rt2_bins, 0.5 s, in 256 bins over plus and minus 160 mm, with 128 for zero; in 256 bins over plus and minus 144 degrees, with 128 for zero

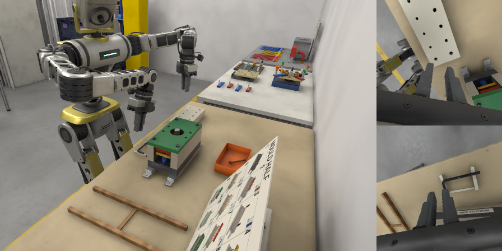R 346 -119 961, -1 -28 -96, 5 96 -28, 12. L 389 181 1052, 0 0 -100, 85 -53 0, 22. Base. Camera 889 -780 1436, -39 79 -47, 88 47 6

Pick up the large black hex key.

0 120 131 104 122 128 173 228 128 128 128 128 128 128 205 128 128 128
